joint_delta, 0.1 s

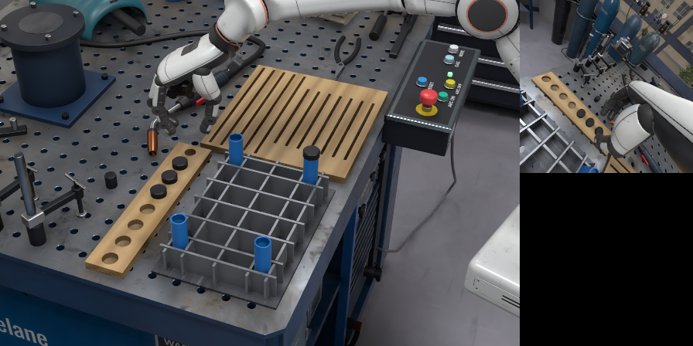R joints -20 34 72 -2 45 -28, 758 300 165, -2 -1 -100, 86 51 -2, 45, tips 22 33 176, 33 100 178, 9 100 178, -14 57 94, -30 56 85. Torso joints 542. Base. Camera -189 1246 1129, 49 -60 -63, -78 -63 0

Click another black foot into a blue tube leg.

R494574426503486510501t500500500i500500500l501500500 B500500500
